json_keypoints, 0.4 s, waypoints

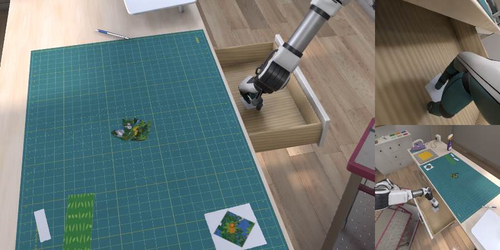R 237 -619 798, -27 13 -96, -28 -96 -5, 16, tips 15 25 124, 15 68 125, 6 43 74, -10 40 66. Camera 1279 -161 1832, -58 -40 -71, -56 83 -2
{"arm": {"points": [269.2, -634.3, 912.7, 242.1, -601.5, 799.1, 232.2, -635.9, 797.2], "thumb": [15.1, 25.0, 123.9], "index": [15.0, 68.4, 125.4], "middle": [6.4, 43.4, 74.1], "ring": [-10.0, 40.3, 66.1]}}

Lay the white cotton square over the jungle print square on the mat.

{"arm": {"points": [265.4, -632.8, 912.6, 238.1, -599.1, 799.2, 228.1, -633.9, 797.1], "thumb": [15.2, 24.8, 123.9], "index": [15.2, 68.2, 125.6], "middle": [6.3, 43.9, 74.5], "ring": [-10.0, 40.3, 66.4]}}
